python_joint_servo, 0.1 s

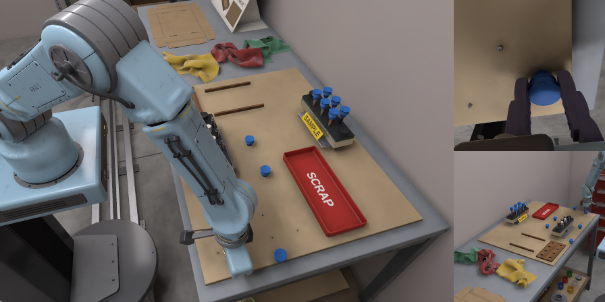R joints 44 52 5 104 -16 29 -40, 448 -331 33, 0 0 -100, 0 -100 0, 26. Torso joints 530. Base. Camera 368 -617 683, 18 66 -73, 96 -27 -2
arm.servo_j([0.765, 0.903, 0.083, 1.815, -0.283, 0.501, -0.703])
arm.gripper.move(0.026)
torso.move(0.530)
base.move(0.000, 0.000, 0.000)

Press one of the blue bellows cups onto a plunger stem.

arm.servo_j([0.765, 0.901, 0.083, 1.815, -0.283, 0.503, -0.703])
arm.gripper.move(0.018)
